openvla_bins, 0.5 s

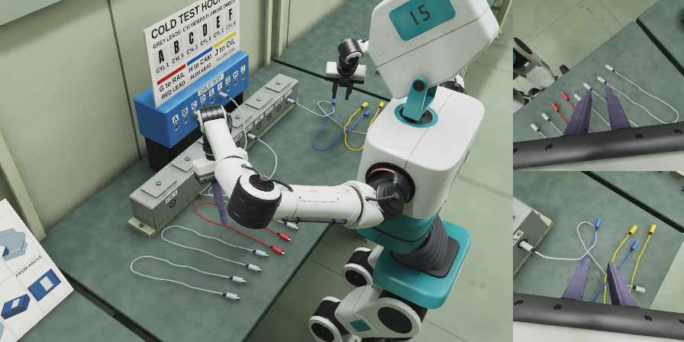R 305 -274 1720, 6 38 92, 99 12 -11, 34. L -65 115 1204, 15 91 39, -90 28 -33, 27. Base. Camera 1103, 1 -73 -68

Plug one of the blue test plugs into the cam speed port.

194 139 172 126 169 168 62 128 128 128 128 128 128 54 128 128 128
